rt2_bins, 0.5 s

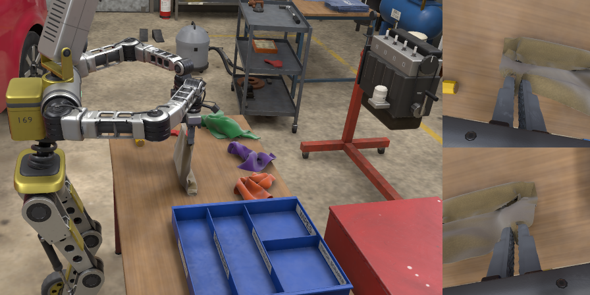R 494 -70 218, 0 0 -100, 0 -100 0, 7. L 495 136 216, -1 0 -100, 0 -100 0, 7. Base. Camera 149 -1706 1130, 24 84 -49, 97 -23 7

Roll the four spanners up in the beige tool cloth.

0 189 128 102 128 113 128 238 188 129 103 130 112 128 239 128 128 128
